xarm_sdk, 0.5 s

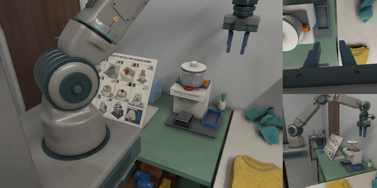R 602 -293 339, 0 0 -100, 0 -100 0, 36. Base. Camera -263 -343 582, 79 40 -47, 45 -89 0
arm.set_servo_cartesian([601.6, -292.6, 339.4, -179.9, 0.0, 0.0])
arm.set_gripper_position(281)
base.move(0.0, 0.0, 0.0)

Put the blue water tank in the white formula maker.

arm.set_servo_cartesian([618.7, -245.0, 339.2, -179.9, 0.0, -0.5])
arm.set_gripper_position(258)
base.move(0.0, 0.0, 0.1)
